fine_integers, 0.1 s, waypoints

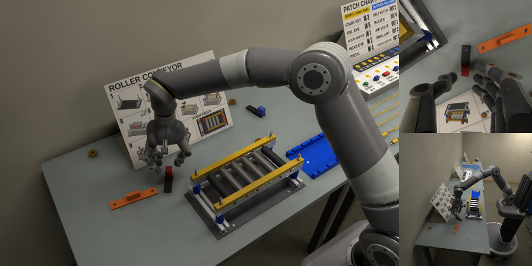R 633 256 881, 2 3 -100, 53 85 4, 35, tips 0 -31 176, 30 28 178, 0 28 178, -30 28 178. Base. Camera -20 523 1635, 64 -38 -67, -52 -85 -1
63253,25632,88081,8588,30124,533,3546,0,-3057,17587,3034,2829,17805,0,2819,17823,-3034,2819,17812,0,0,0

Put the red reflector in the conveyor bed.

63242,25747,87473,8705,30096,574,3472,0,-3037,17575,3034,2798,17797,0,2827,17816,-3034,2826,17806,1,0,-5
